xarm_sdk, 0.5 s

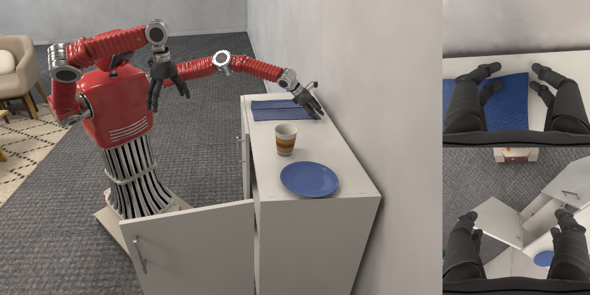R 544 -7 1069, 0 0 -100, 0 100 0, 126, tips 18 -74 147, 18 74 147, -18 74 147, -18 -74 147. L 781 669 829, 51 43 -75, 64 -77 0, 51, tips 18 33 147, 18 -33 147, -18 -33 147, -18 33 147. Camera 1391 -543 1494, -62 57 -55, 70 71 -6
right.set_servo_cartesian([544.2, -7.0, 1068.5, 180.0, -0.1, 180.0])
right.set_gripper_position(850)
right.move_thumb(18.4, -73.8, 146.7)
right.move_index(18.4, 73.6, 146.7)
right.move_middle(-18.4, 73.6, 146.7)
right.move_ring(-18.4, -73.6, 146.7)
left.set_servo_cartesian([780.8, 669.2, 828.7, -179.9, -41.6, 39.7])
left.set_gripper_position(341)
left.move_thumb(18.4, 33.2, 146.9)
left.move_index(18.4, -33.4, 146.8)
left.move_middle(-18.4, -33.4, 146.8)
left.move_ring(-18.4, 33.4, 147.0)

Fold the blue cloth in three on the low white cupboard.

right.set_servo_cartesian([544.2, -7.0, 1068.6, 180.0, -0.1, 180.0])
left.set_servo_cartesian([778.7, 673.5, 824.3, -180.0, -42.0, 39.4])
left.set_gripper_position(213)
left.move_thumb(18.4, 22.4, 146.9)
left.move_index(18.4, -23.2, 146.9)
left.move_middle(-18.4, -25.8, 146.6)
left.move_ring(-18.4, 22.7, 147.0)
